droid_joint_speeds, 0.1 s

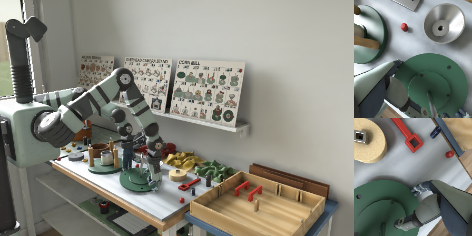R joints 128 9 -19 110 -18 -19 78, 436 -277 53, 2 70 -71, -2 -71 -70, 70, tips 12 -2 104, 20 81 105, 6 81 105, -8 34 55. L joints 102 -17 63 68 56 -22 85, 445 -170 66, -8 -71 -70, -8 -69 72, 81, tips 12 30 90, 18 -109 90, 3 -109 92, -10 -105 93. Torso joints 787. Base. Camera -376 -1211 657, 70 66 -25, 68 -73 -1

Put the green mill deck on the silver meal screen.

[0.00, 0.00, 0.00, 0.00, 0.00, 0.00, 0.00, 0.32, 0.000, 0.000, 0.000, 0.000, 0.000, 0.000, 0.000, 0.000, 0.000, 0.000, 0.000, 0.000, 0.00, 0.09, 0.05, 0.10, -0.03, 0.06, 0.03, 0.00, 0.000, 0.000, 0.000, 0.000, 0.000, 0.000, 0.000, 0.000, 0.000, 0.000, 0.000, 0.000, 0.000, 0.000, 0.000, 0.00]
